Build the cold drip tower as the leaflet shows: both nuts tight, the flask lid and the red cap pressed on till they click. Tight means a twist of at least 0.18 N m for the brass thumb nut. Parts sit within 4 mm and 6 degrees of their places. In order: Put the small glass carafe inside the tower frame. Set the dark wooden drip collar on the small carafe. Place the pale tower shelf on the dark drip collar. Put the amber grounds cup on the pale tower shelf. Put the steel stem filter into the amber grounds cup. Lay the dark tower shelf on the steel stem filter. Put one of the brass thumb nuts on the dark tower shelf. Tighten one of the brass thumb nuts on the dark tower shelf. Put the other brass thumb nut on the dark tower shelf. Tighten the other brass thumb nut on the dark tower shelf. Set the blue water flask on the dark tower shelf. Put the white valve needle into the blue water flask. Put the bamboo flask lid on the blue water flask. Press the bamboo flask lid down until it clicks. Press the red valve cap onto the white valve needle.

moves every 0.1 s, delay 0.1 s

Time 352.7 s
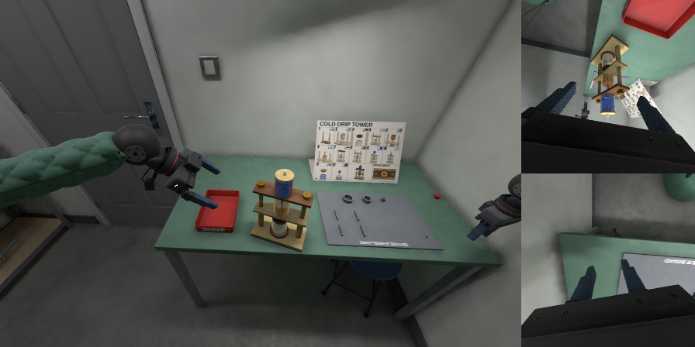C540 R679648345501600500403500478046e691520241 L471600351564575517492484598110e322575289

R498498513501512500500
R498498511500511500500
R498497509500509500500
R498498507500507500500
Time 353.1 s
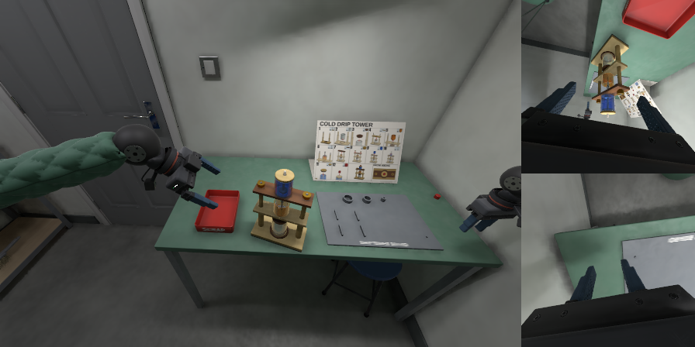C540 R679648351500600500400500494046e692524244 L471600351564575517492484598110e322575289

R499498504500505500500
R499498503500504500500
hold
hold
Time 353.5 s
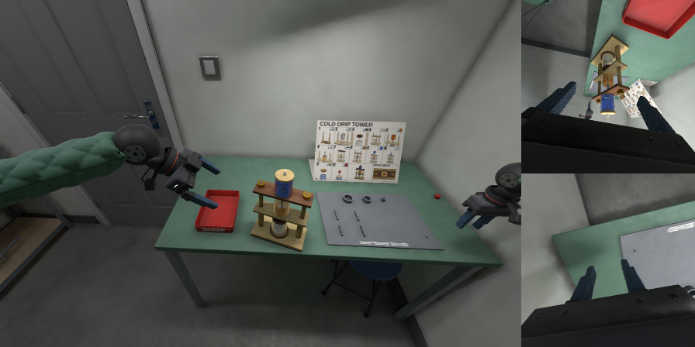C540 R678648354500600499400500505046e692527245 L471600351564575517492484598110e322575289

hold
R500498501501501500500
R500498503501504500500
R501498506500506500500
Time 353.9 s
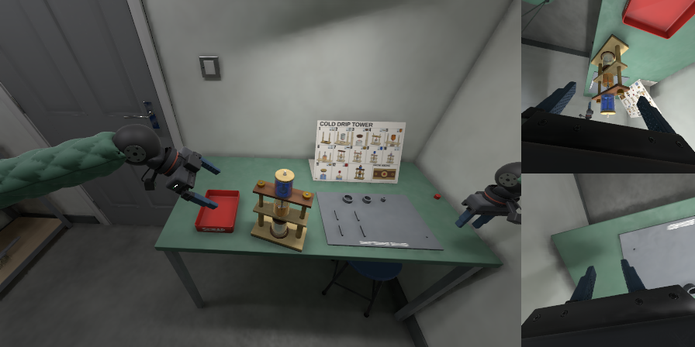C540 R679648355500600500400500506046e692527246 L471600351564575517492484598110e322575289

R502498509500508500500
R502498512500511500500
R503498515500514499500
R503498518500516499500
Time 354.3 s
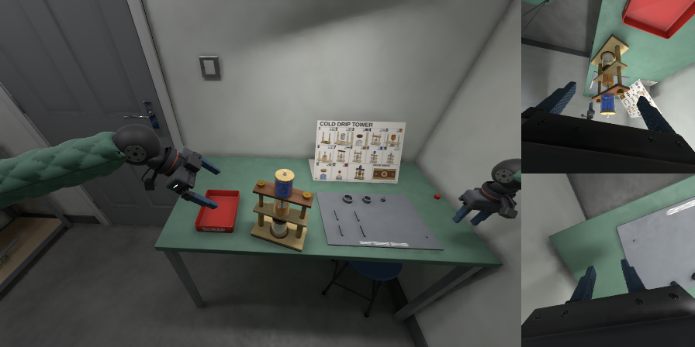C540 R680648359500600500402500520046e693530247 L471600351564575517492484598110e322575289

R503498519500517500500
R504497519501517500500
R504498519500517500500
R504498519500518500500
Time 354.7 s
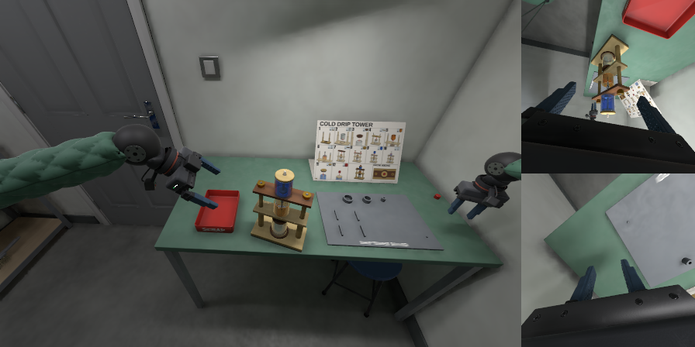C540 R681648367500600500410500543046e694537251 L471600351564575517492484598110e322575289

R504499519500518500500
R504498520501518500500
R504499520501517500500
R504499519500517499500
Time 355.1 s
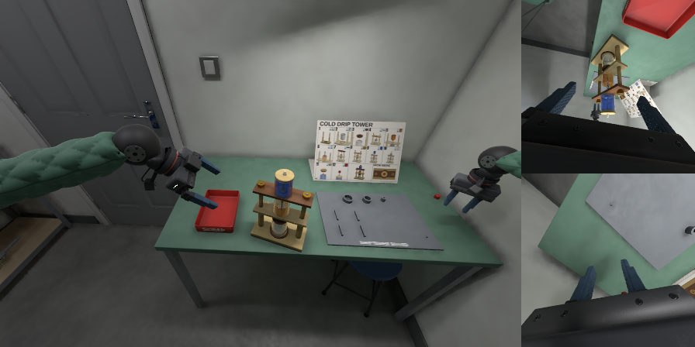C540 R683648376499600500423500564046e694546256 L471600351564575517492484598110e322575288

R504499519500517499500
R504499519500517500500
R505499519500518500500
R506500518501518500500
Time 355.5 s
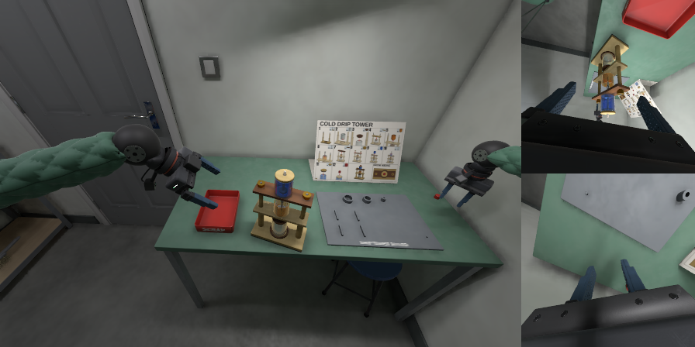C540 R686649384499600499441500581046e694556261 L471600351564575517492484598110e322575288

R506501518501517499500
R510503521500517499500
R514505525500517500500
R517507527501518500500
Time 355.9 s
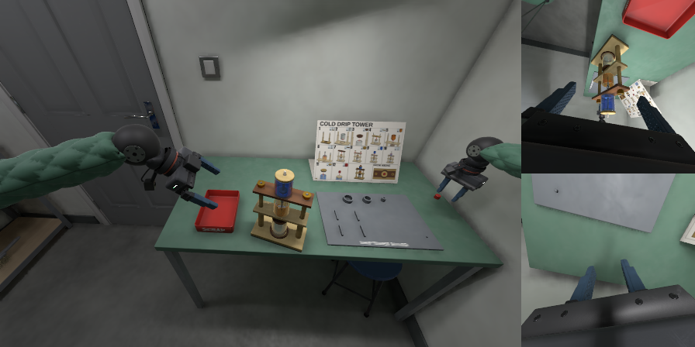C540 R689650392500600500463500593046e693566267 L471600350564575517492484598110e322575288

R518508526500517500500
R518507524500516499500
R515506520501514499500
R513505517501512499500
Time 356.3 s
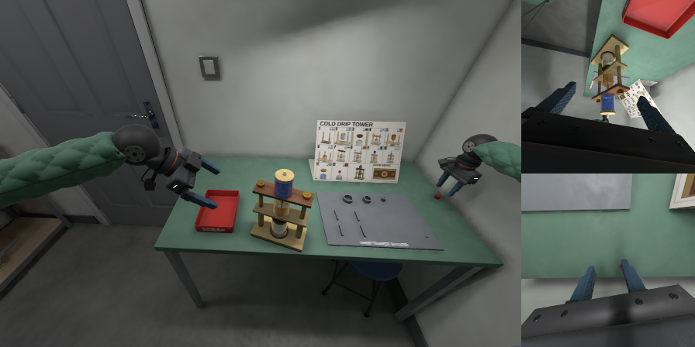C540 R697654403499600499486500599046e688579276 L471600350564575517492484598110e322575288

R512504515501510499500
R509503512500508499500
R508502509500507499500
R505501506500505500500
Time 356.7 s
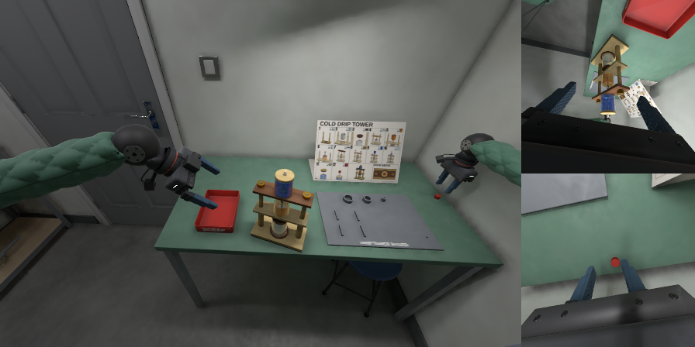C540 R701656409499600500500500600046e685586283 L471600350564575517492484598110e322575288

R504499504501504500500
R501498502
hold
hold
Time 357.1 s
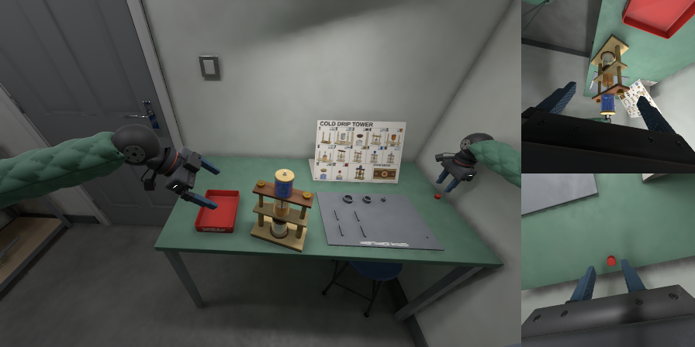C540 R703657411499600500505500600046e684588285 L471600350564575517492484598110e322575288

hold
R500500499
R501502499
R502504499
R502504499500500500496
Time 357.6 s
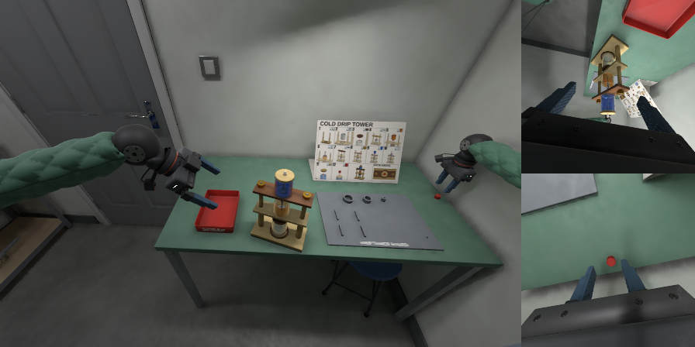C540 R703658411499600501505500600046e683588286 L471600350564575517492484598110e322575288

R501503499
R501503500
R501503499
R501503499
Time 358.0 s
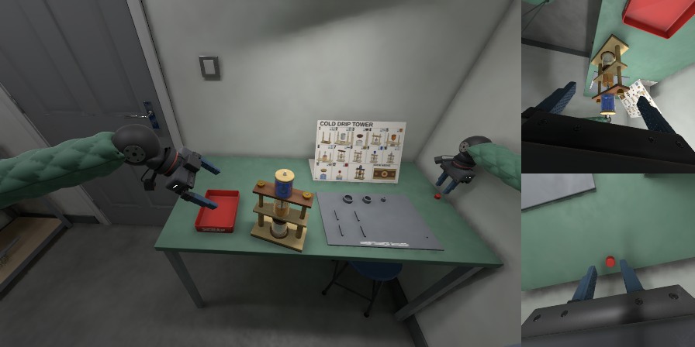C540 R704661411499600500505500600042e683590286 L471600350564575517492484598110e322575288

R502503499
R502503499
R501504499
R501504499
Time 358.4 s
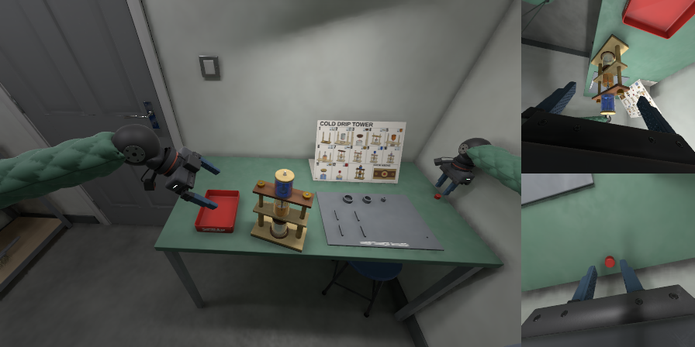C540 R705663411499600500505500600042e682591287 L471600350564575517492484598110e322575288

R501504500
R501503500
R501503499
R502503499
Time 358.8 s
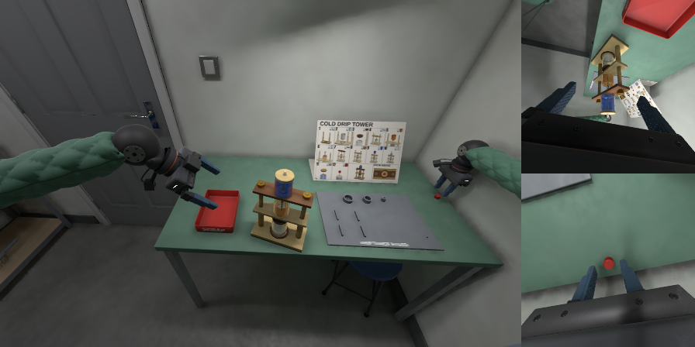C540 R706665412499600500505500600042e682592288 L471600350564575517492484598110e322575288

R502503499
R501504499
R501504499
R501504499500500499496
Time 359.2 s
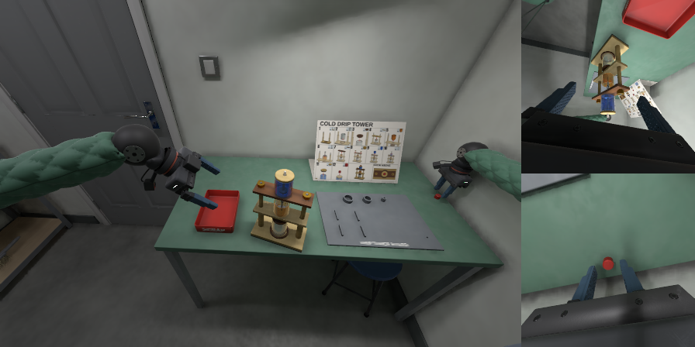C540 R707667412499600500505500600042e681593288 L471600350564575517492484598110e322575288

R501503499
R500503499500500500500
R500504499
R500504499
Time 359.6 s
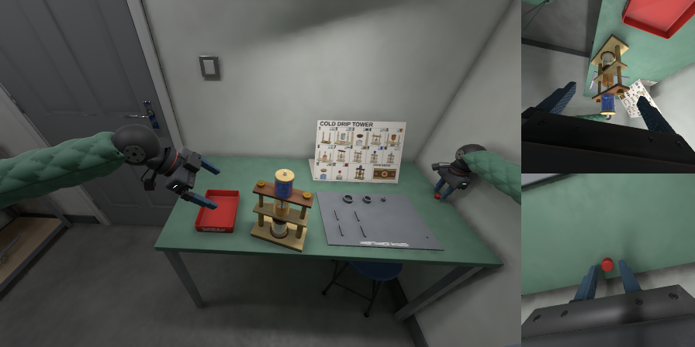C540 R707670412500600500505500600038e680594289 L471600350564575517492484598110e322575288

R500504499
R499504499
R499504498
R499502498
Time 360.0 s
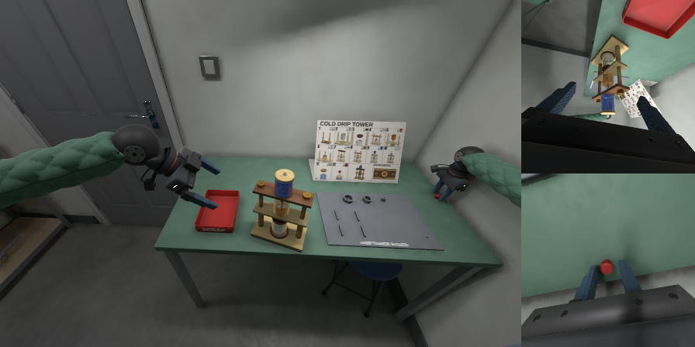C540 R707673412499600500505500600038e680595289 L471600350564575517492484598110e322575288

hold
R499498499
hold
hold
R500498499500500500462
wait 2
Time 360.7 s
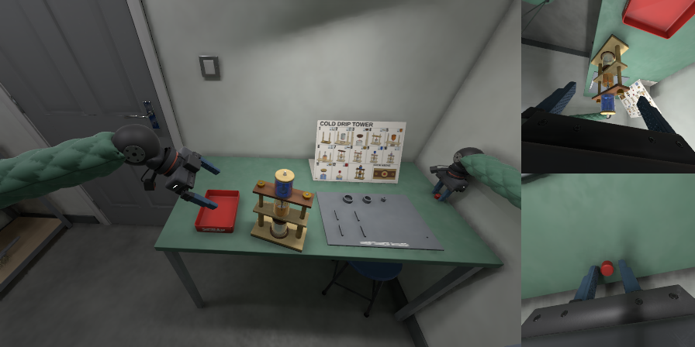C540 R707673412499600500505500600038e680596290 L471600350564575517492484598110e322575288

hold
hold
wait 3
R498493498
R496487497
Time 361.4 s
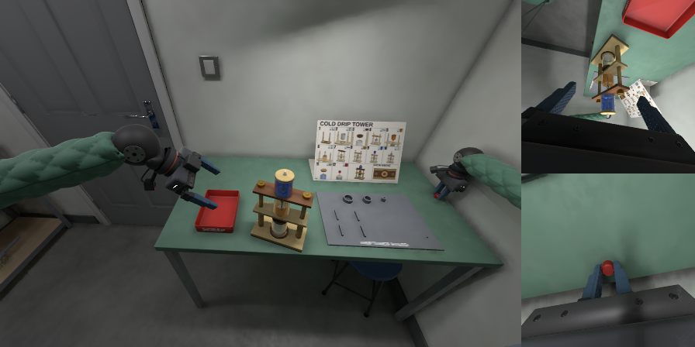C540 R707673412499600500505500600021e680596290 L471600350564575517492484598110e322575288

R494479497
R491473496
R487466496
R484462494
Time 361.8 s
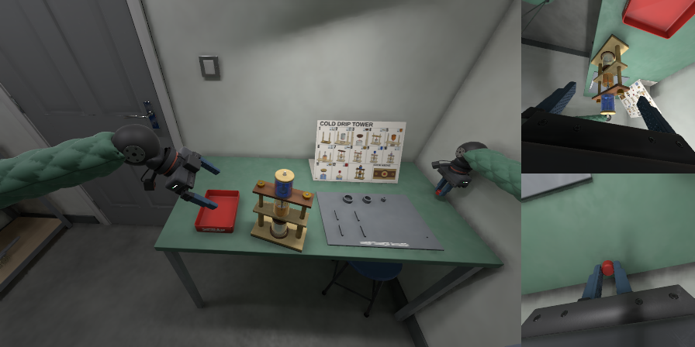C540 R705665411500600500505500600021e681593287 L471600350564575517492484598110e322575288

R477460493500498500500e506484495
R471460490500496500500
R465461489500495500500
R463463488500495501500
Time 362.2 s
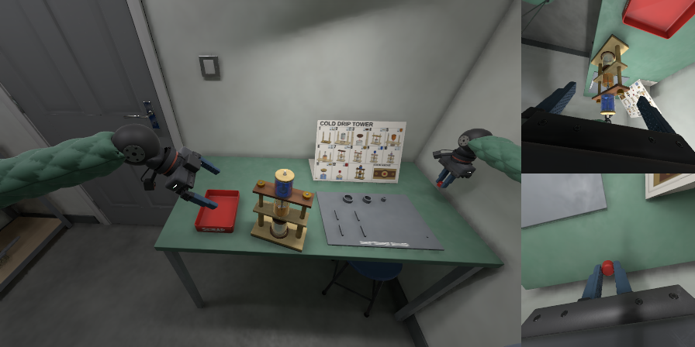C540 R695649408500600500501500600021e686584282 L471600350564575517492484598110e322575288

R462465489500495501500
R462465489500495501500
R462465489500495500500
R462464488500495500500
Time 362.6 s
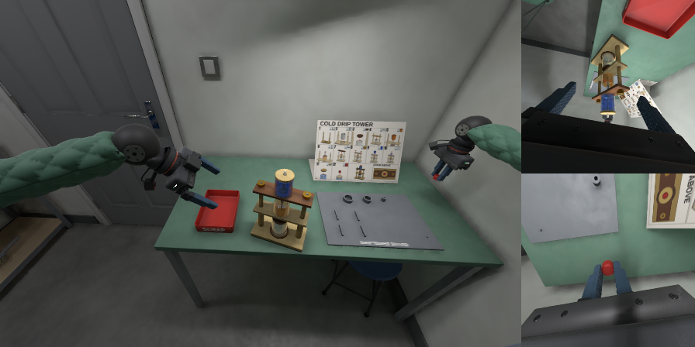C540 R682638405500600500495500600021e689577278 L471600350564575517492484598110e322575288

R463464488499495501500
R463464488500495501500
R461468488500495501500
R459471488500494500500
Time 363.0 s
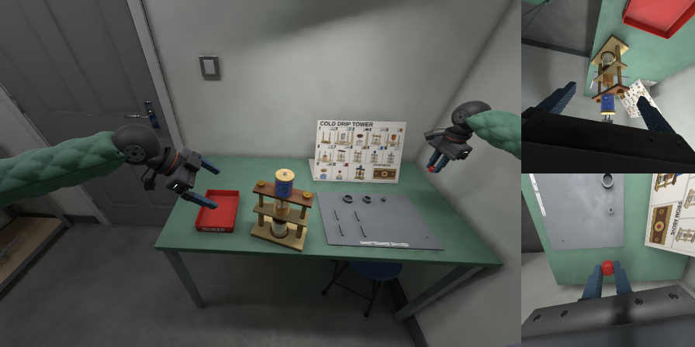C540 R665622400500600501487499599021e690573275 L471600350564575517492484598110e322575288

R455475488499494500500
R453479487499494500500
R453483487500494500500
R452484487500493501500
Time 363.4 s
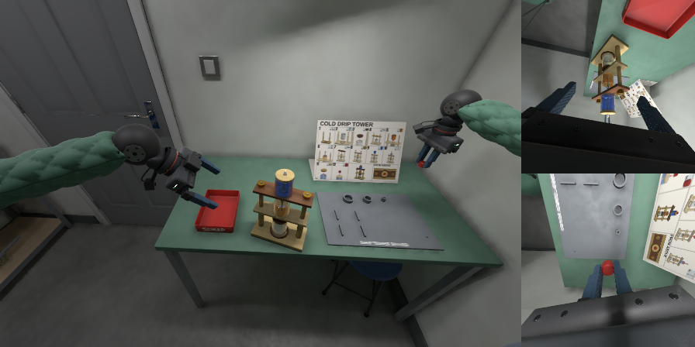C540 R647613395500600500479500598021e690573277 L471600350564575517492484598110e322575288

R451484486500493501500
R451485486500493500500e492512519
R453485486500494500500e490513522
R453485487500494501500
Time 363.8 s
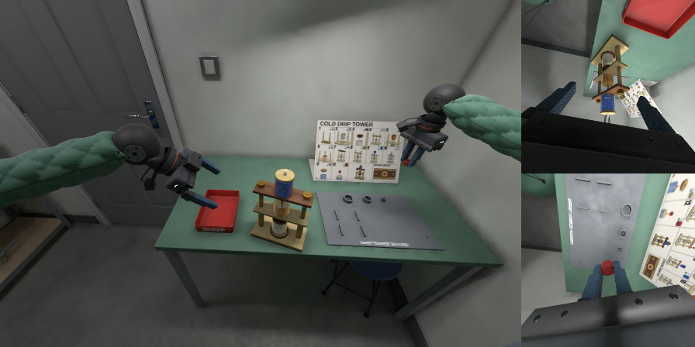C540 R627608390501600500469500595021e688575281 L471600350564575517492484598110e322575288

R453485487500494501500
R453486487500493500500
R453485487499493500500e486508530
R452485486499494500500e486504530
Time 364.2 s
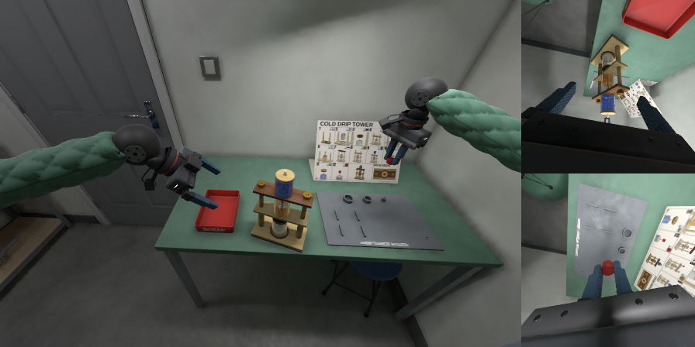C540 R608602385500600501460500592021e684581289 L471600350564575517492484598110e323575288

R452484487500494500500e487496530
R452486487500494500500e486493531
R453485488500494501500e485489532
R452485487500493501500e483489533
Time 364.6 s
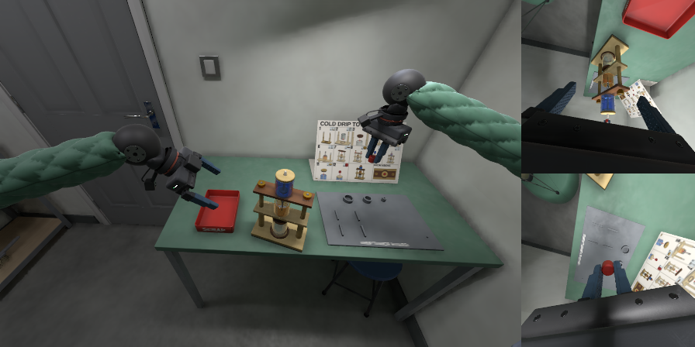C540 R591597381501600500454500589021e680579299 L471600350564575517492484598110e323575288

R452485487500493500500e481488535
R452485487500493500500e479485536
R452486487500494501500e480484534
R451487487500494501500e476481536
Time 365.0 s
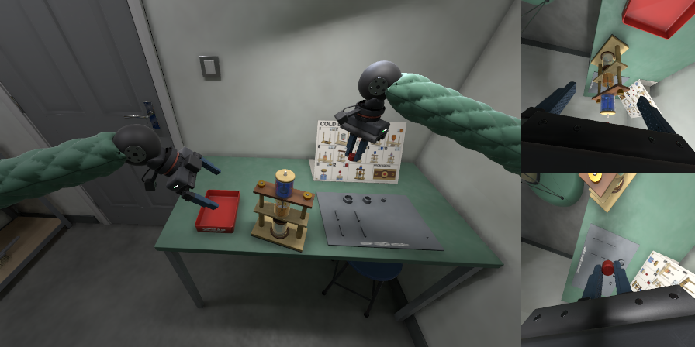C540 R572592376501600500445500584021e674573312 L471600350564575517492484598110e323575288

R452490487500494500500e474484536
R452493487500493500500e473483535
R452497487500493501500e470491535
R452499487500493501500e466497536
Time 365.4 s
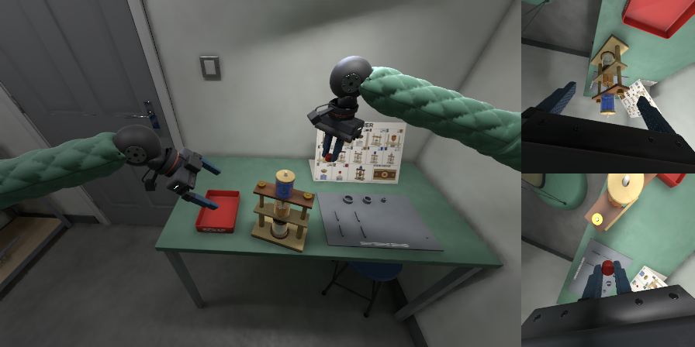C540 R550589370501600500437500577021e665565325 L472601350564575517492484598110e323575288

R456501487500494500500e468499533
R460501488500495500500e471488528 Le503503503
R465502489500495501500e475489523
R469501491500496501500
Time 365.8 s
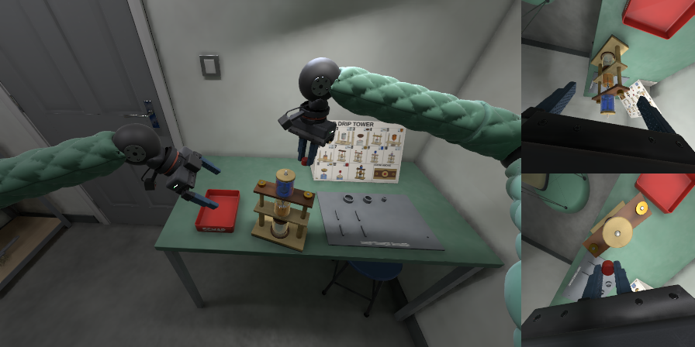C540 R534589366501600500431500573021e652561338 L472600350564575517492485598110e323575288

R474502492500497500500
R481501494500497500500
R487500496
R491499497
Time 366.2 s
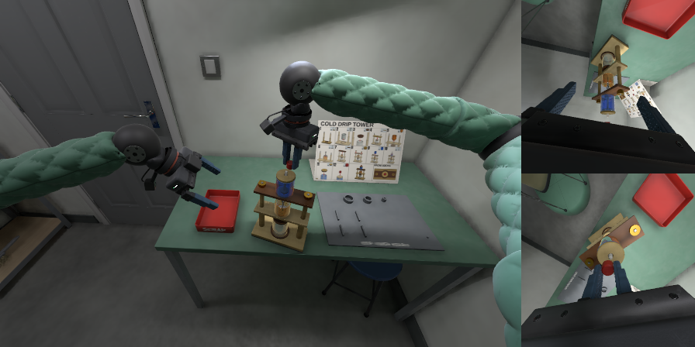C540 R522590363500600500427500568021e644560345 L472600350564575517492484598110e324575288

R496498498
R499499498500499500500
R501499498
R501499499
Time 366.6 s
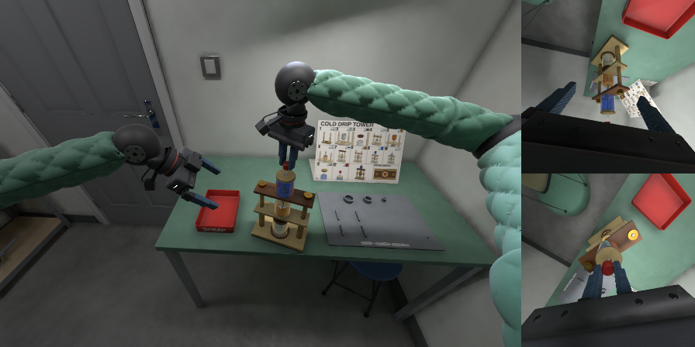C540 R520590363500600500427500568021e642560347 L472600350564575517492484598110e323575288

hold
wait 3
R502499498
hold
R502499499
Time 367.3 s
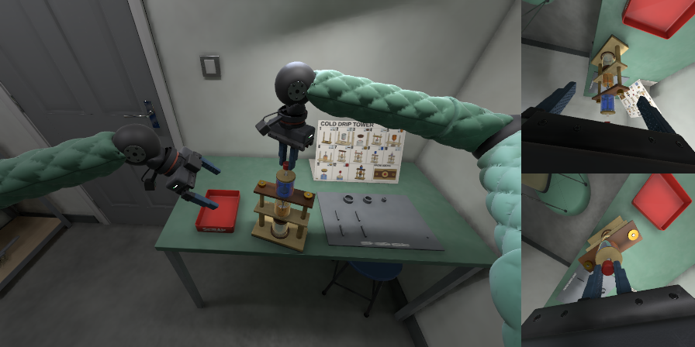C540 R520590363500600500427500568021e642560347 L472600350564575517492484598110e323575288

hold
hold
hold
R500501499
R500503500
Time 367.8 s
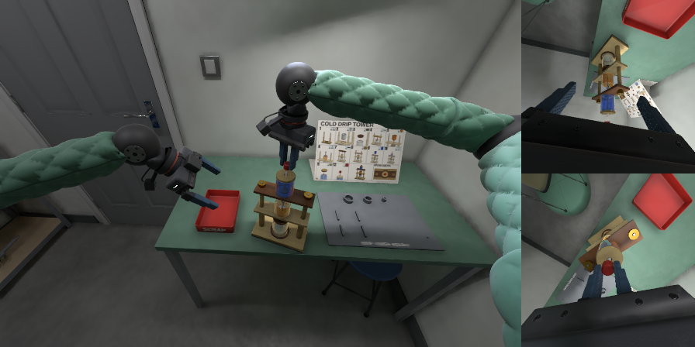C540 R521590363500600500427500568021e642560347 L472600350564575517492484598110e323575288

R500504501
R500503501
R500503500
R500503499
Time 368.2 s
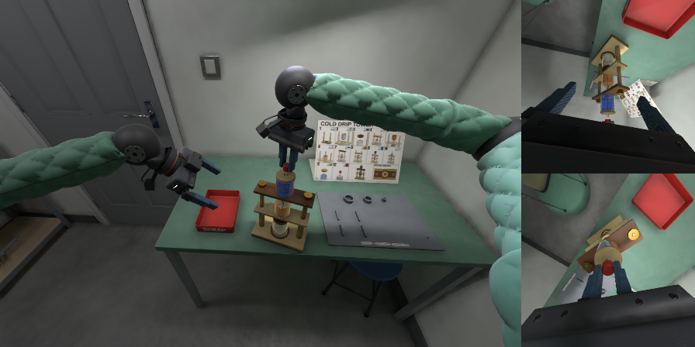C540 R521592363500600500427500568021e642561347 L472600350564575517492484598110e323575288

hold
hold
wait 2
R501500498
hold
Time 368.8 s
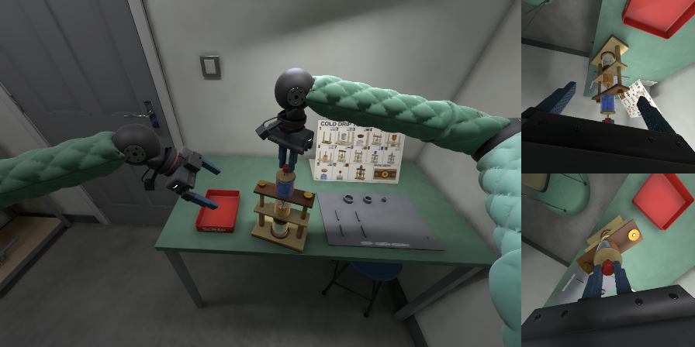C540 R520593363500600500427500568021e642562347 L472600350564575517492484598110e323575288

R501501498
R500500498
R500501498
hold
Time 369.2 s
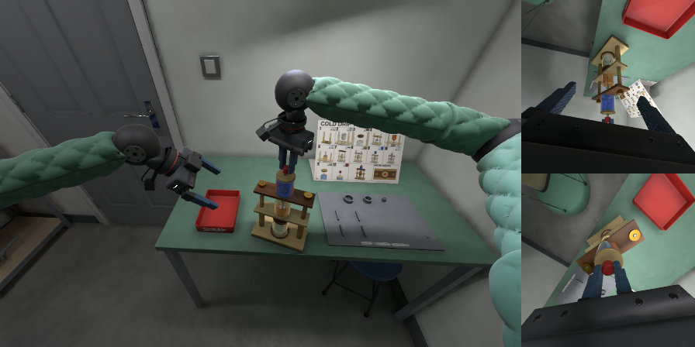C540 R520594363500600500427500568021e642562346 L472600350564575517492484598110e323575288

R501501499
hold
R501501499
hold
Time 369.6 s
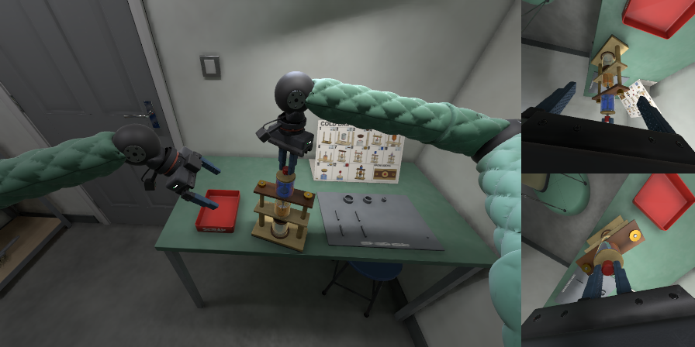C540 R521595363500600500427500568021e642562346 L472600350564575517492484598110e323575288

R501501499
R500501499
R500501499
hold
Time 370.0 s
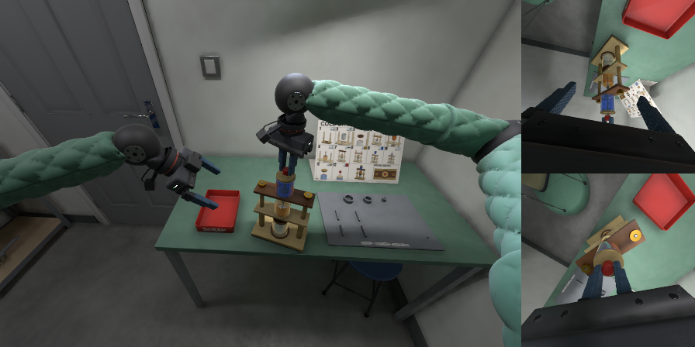C540 R521596363500600500427500568021e642563346 L472600350564575517492484598110e323575288

R501501499
R501502499
R501499499
hold
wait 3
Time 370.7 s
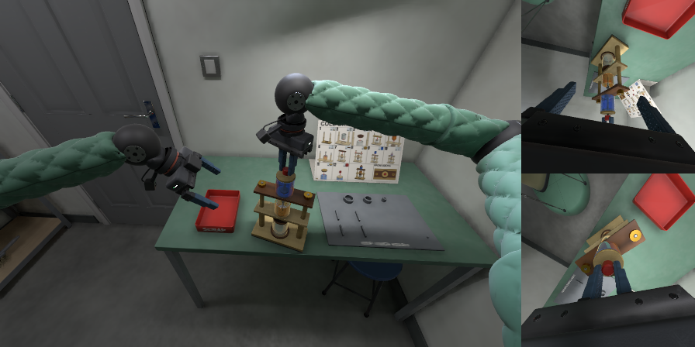C540 R521596363500600500427500568021e642563346 L472600350564575517492484598110e323575288

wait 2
R500501498
R500504498
R500506499
R501507499
R501507498
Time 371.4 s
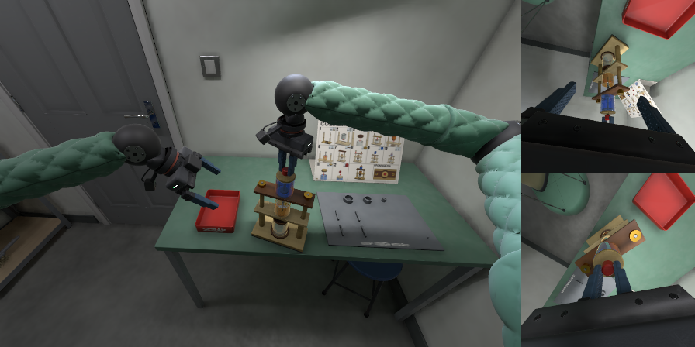C540 R520596363500600500427500568021e642563347 L472600350564575517492484598110e323575288

hold
R501508499
hold
hold
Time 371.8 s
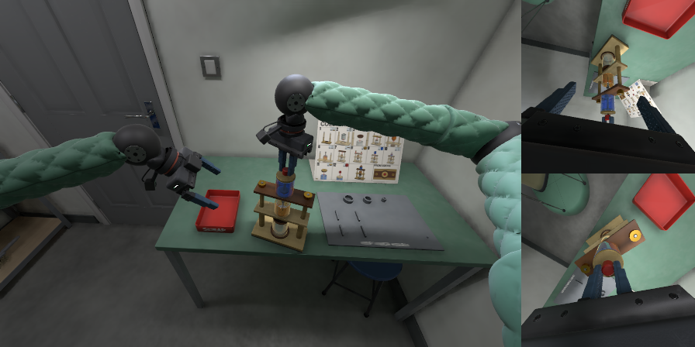C540 R521596364500600500427500568021e643563347 L472600350564575517492484598110e323575289

R501509498
hold
R501508498
hold
hold
R501508498
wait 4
R501509498
hold
hold
R501508498
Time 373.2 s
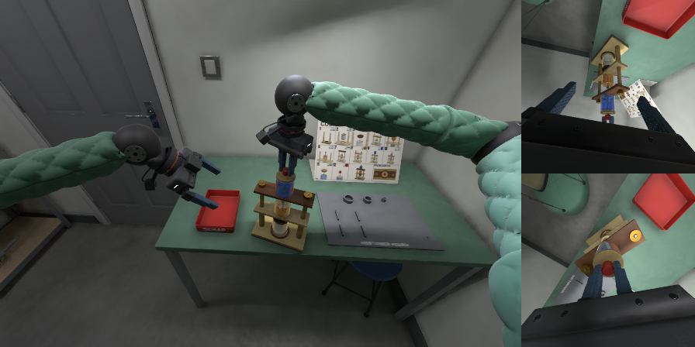C540 R521596364500600500427500568021e643563347 L472600350564575517492484598110e324575289

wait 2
R501502499
R501504498
hold
R500502498
hold
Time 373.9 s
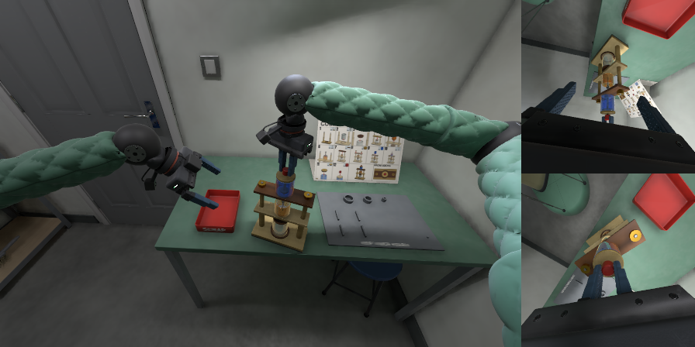C540 R521596363500600500427500568021e642563346 L472600350564575517492484598110e323575288

R500501498
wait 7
R501500499
R501499499
R501498499
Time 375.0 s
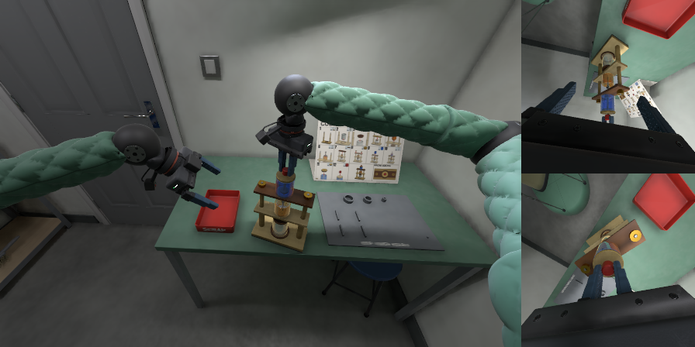C540 R520596363500600500427500568021e642563346 L472600350564575517492484598110e323575288

R501497499
hold
R500497498
hold
